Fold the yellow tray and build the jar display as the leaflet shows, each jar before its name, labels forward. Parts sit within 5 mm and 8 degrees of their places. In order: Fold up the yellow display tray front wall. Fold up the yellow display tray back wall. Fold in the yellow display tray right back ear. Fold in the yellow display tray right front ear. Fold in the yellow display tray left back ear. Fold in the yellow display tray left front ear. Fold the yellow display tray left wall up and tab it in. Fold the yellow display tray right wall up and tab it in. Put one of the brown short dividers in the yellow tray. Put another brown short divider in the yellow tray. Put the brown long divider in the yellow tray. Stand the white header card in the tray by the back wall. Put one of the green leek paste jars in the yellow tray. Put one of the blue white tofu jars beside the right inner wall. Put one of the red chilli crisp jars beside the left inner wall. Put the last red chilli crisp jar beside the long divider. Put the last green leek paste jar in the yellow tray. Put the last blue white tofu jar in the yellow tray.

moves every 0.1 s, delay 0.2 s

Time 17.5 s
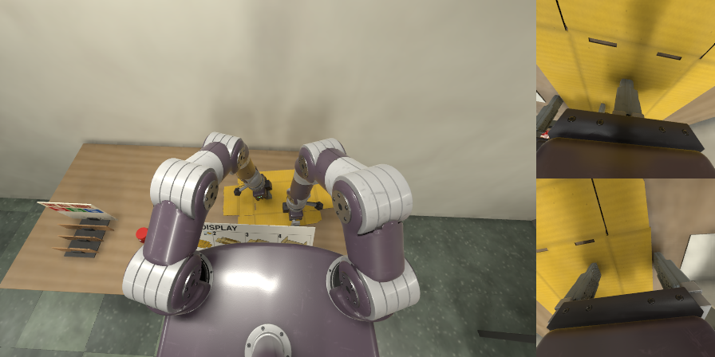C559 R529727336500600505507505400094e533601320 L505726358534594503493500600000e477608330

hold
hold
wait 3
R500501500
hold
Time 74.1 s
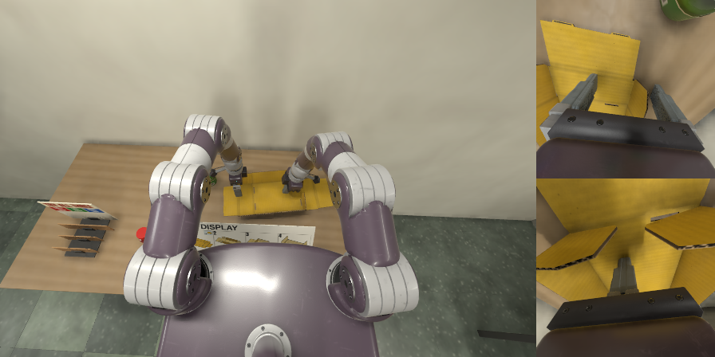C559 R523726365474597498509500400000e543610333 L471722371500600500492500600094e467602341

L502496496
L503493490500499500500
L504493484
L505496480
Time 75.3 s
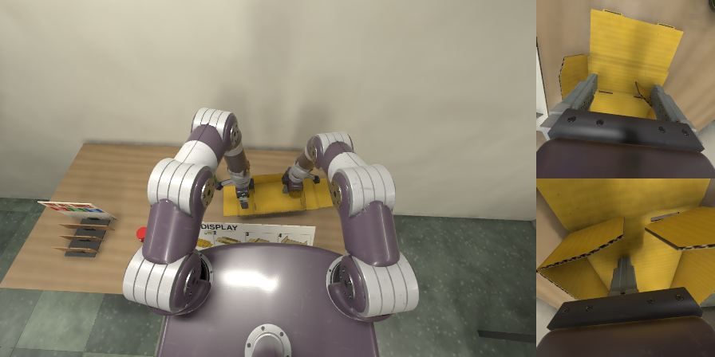C559 R523726365474597498509500400000e543610334 L481719355499600501490499600094e478594336

L515502502
L509502503
L500501502
L491501499
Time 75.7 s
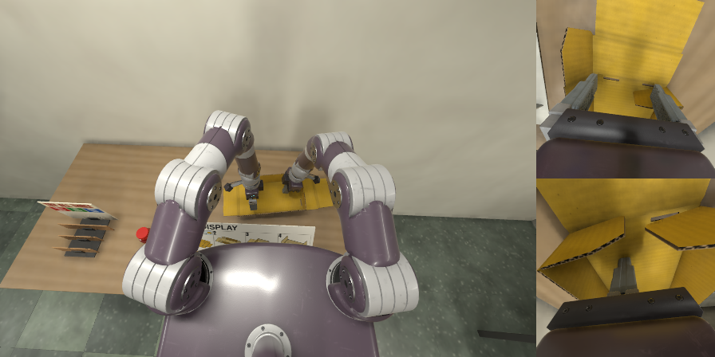C559 R523726365474597498509500400000e542610333 L488719355499600501490499600094e482596335

L482501498
L476502498
L474501499
L473500499
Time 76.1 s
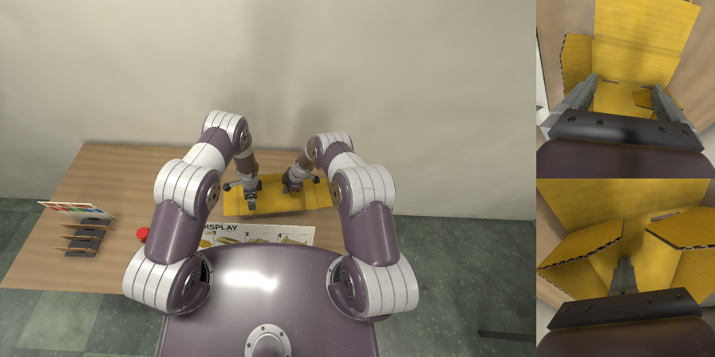C559 R523726365474597498509500400000e542610334 L483720354500600501491499600094e477595336

L474499497
L474498494
L477498493
L480499492
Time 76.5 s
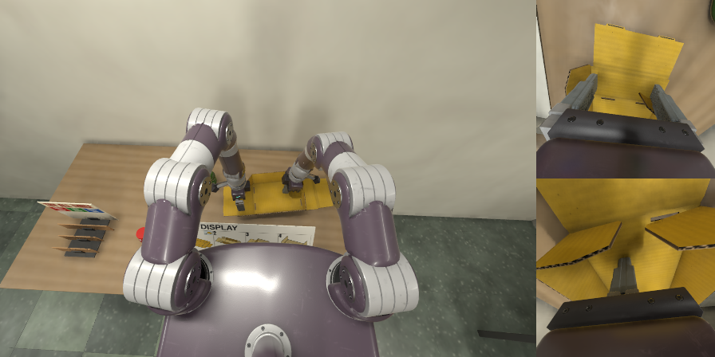C559 R523726365474597498509500400000e543610333 L472719353500600500491500600094e468594337

L487500484
L496499477
L504499476
L510500478
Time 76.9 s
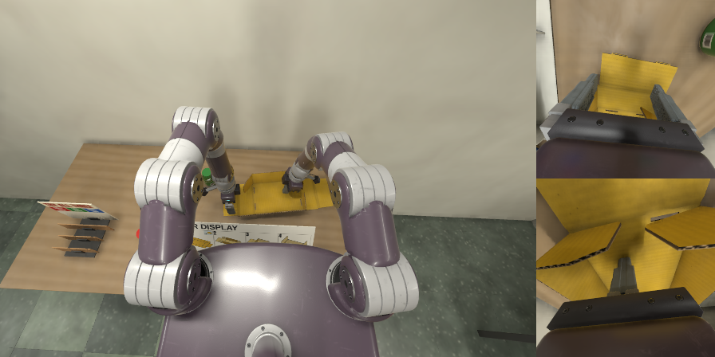C559 R523726365474597498509500400000e543610333 L465719347500600500491500600094e464592336

L514501488
L516502497
L515501502
L511500503
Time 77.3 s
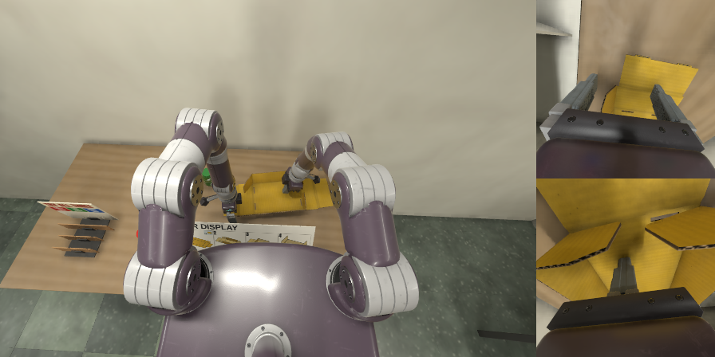C559 R523726365474597498509500400000e543610334 L469719340500600501491499600094e469592335

L506500503
hold
hold
hold
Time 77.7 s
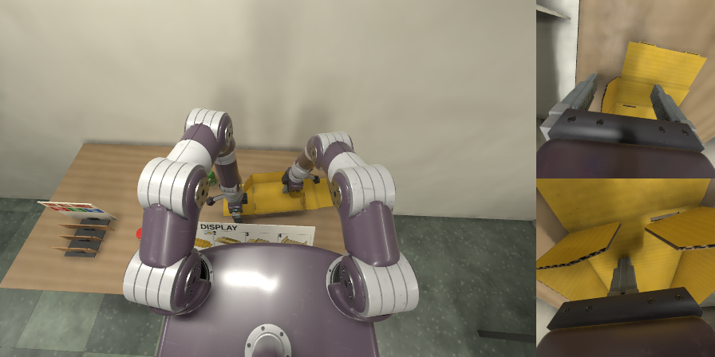C559 R523726365474597498509500400000e542610333 L473719340499600500491500600094e472593334

hold
hold
L501500502
L501501503
hold
